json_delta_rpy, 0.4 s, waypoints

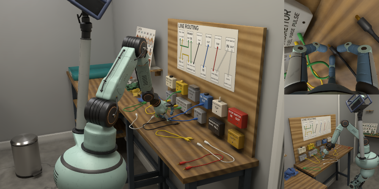R 475 348 16, 64 16 -75, -73 -18 -66, 28, tips 0 -21 133, 19 13 133, -19 13 134. Base. Camera -280 -1251 714, 32 90 -29, 94 -35 -2

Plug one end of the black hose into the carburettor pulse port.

{"arm": {"position": {"x": -29.7, "y": -0.9, "z": 30.6}, "rotation": {"roll": 0.1, "pitch": -0.2, "yaw": 0.0}, "grip": 0.18, "thumb": {"thumb_x": 0.0, "thumb_y": 0.9, "thumb_z": -0.1}, "index": {"index_x": -1.0, "index_y": -1.6, "index_z": -0.5}, "middle": {"middle_x": 1.4, "middle_y": -3.0, "middle_z": -1.1}}}
